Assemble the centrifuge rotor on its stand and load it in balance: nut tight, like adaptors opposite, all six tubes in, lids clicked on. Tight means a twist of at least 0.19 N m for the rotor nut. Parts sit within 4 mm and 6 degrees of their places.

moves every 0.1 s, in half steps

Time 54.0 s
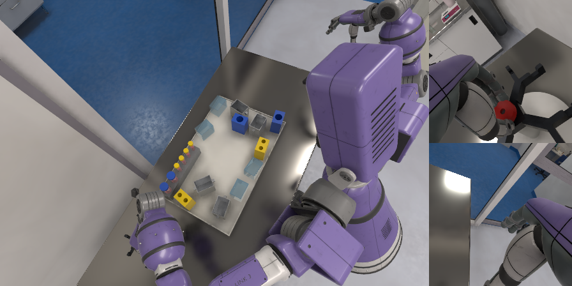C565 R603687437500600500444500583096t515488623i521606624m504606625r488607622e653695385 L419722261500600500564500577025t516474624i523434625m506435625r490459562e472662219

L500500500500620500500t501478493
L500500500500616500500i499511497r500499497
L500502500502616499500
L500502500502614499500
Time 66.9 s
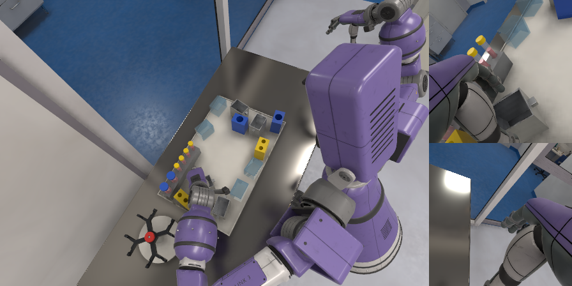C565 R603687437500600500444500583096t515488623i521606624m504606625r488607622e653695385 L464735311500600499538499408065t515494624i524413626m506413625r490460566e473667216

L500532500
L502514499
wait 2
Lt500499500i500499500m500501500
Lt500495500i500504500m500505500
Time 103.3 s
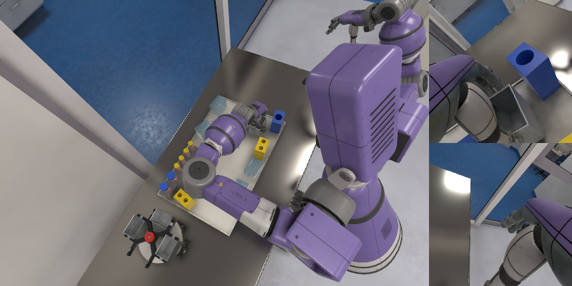C565 R603687437500600500444500583096t515488623i521606624m504606625r488607622e653695385 L522736379500600500447500415064t515493625i524413626m506414625r490460560e472668298

L494452495r500499497e495466489
L491414492500498500500
L487382491500496500500
L480378483500494500500r500499498
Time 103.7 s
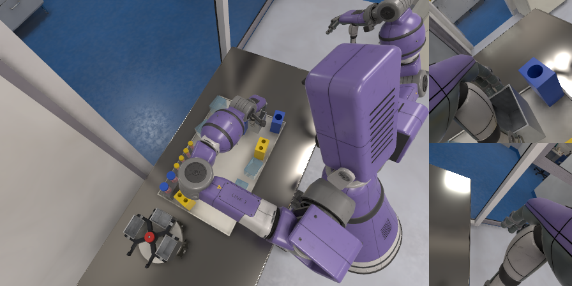C565 R603687437500600500444500583096t515488623i521606624m504606625r488607622e653695385 L520720378500600500449500414064t515493625i524413626m506414625r490459557e470659294

L471404467500492500500e488448452
L456432442500488500500e480456427
L436460417500480500500e474470397
L423482402500472500500
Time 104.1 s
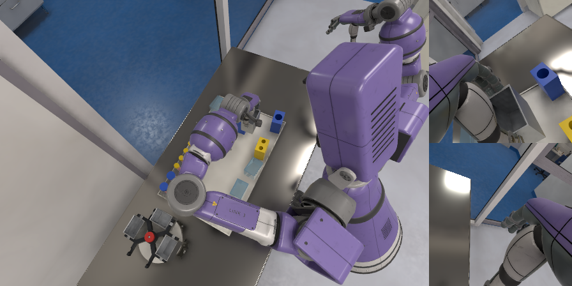C565 R603687437500600500444500583096t515488623i521606624m504606625r488607622e653695385 L511704366500600501457500409064t515493625i524414626m506414625r490458556e466650278

L417494402498468499500
L412496399498464499500
L414494400498464501500e502508372
L413492397498462501500e513512367
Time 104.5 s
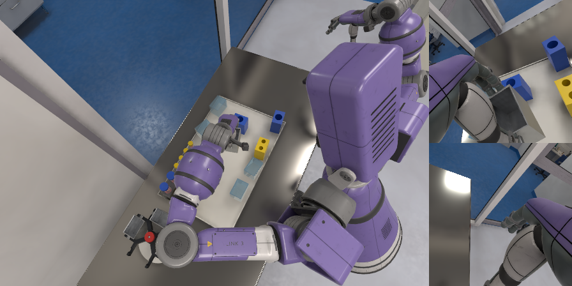C565 R603688437500600500444500583096t515488623i521606624m504606625r488607622e653695385 L492703345500600501482501402064t515493625i524414626m506414625r490458556e463651250

L414492394498460501500e524520372
L414490392500458500500e534526375
L416492393498458501500e544532387
L417492395498456501500e549538400
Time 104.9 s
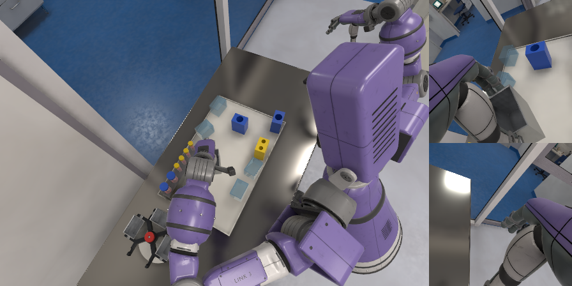C565 R603687437500600500444500583096t515488623i521606624m504606625r488607622e653695385 L474701322500600501512501401064t515493625i524414626m506414625r490458556e470657223

L415492398498456501500e550540410
L416492400498458501500e551536426
L414490400498458501500
L411490397498456501500
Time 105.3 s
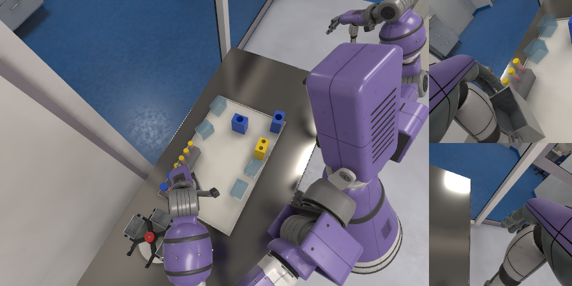C565 R603687437500600500444500583096t515488623i521606624m504606625r488607622e653695385 L456699300500600501543501410064t515493625i524414626m506414625r490458556e481665206

L411494397498458501500
L410494393498460501500
L414494394498462501500e534524473
L414494394498462501500e526524484
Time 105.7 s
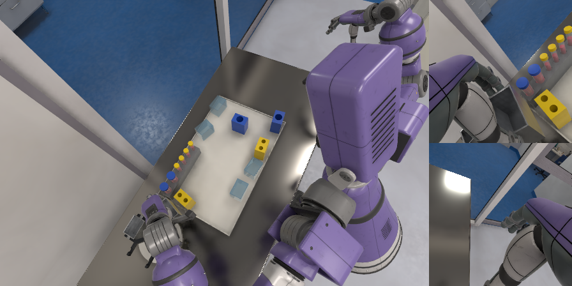C565 R603688437500600500444500583096t515488623i521606624m504606625r488607622e653695385 L437698277500600501568500427064t515493625i524414626m506414625r490458556e490671197

L412496395498464501500e517518489
L413498398500468500500e510508493
L416508400498470501500
L428516413499476502500
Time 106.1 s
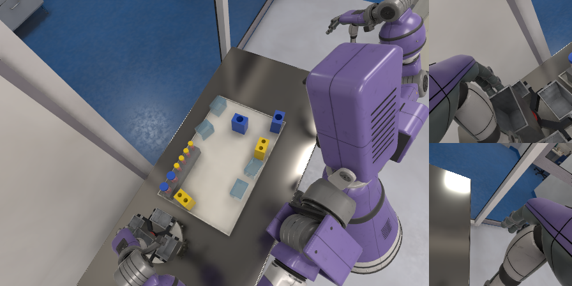C565 R603687437500600500444500583096t515488623i521606624m504606625r488607622e653695385 L419698255501600501584500446064t515493625i524414626m506414625r490458556e493673195

L448524436499484502500
L466522462
L485512486498496501500
hold
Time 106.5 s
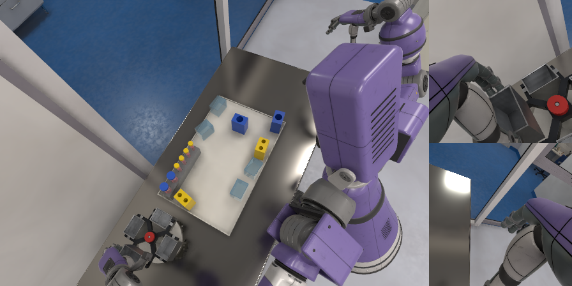C565 R603687437500600500444500583096t515488623i521606624m504606625r488607622e653695385 L411703245501600501588500453064t515493625i524414626m506414625r490458556e493673195

hold
hold
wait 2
L499498502
hold
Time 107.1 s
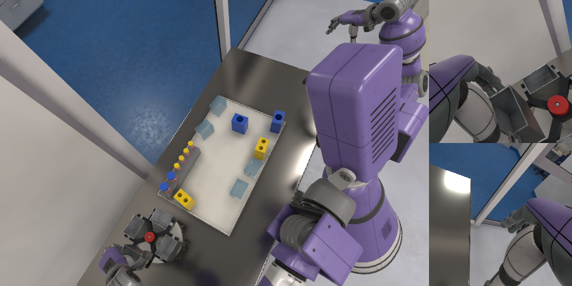C565 R603687437500600500444500583096t515488623i521606624m504606625r488607622e653695385 L411703246500600500588500453064t515493625i524414626m506414625r490458556e493673195

hold
hold
L498500501499500496500
L492504500495502491500
L488506502494502485500
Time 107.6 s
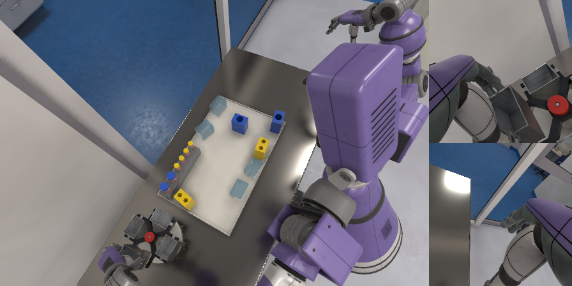C565 R603687437500600500444500583096t515488623i521606624m504606625r488607622e653695385 L410703246503600499588496452064t515493625i524414626m506414625r490458556e491672197

L488506503494500485500
L492508502495500491500
L496508501
L496508501
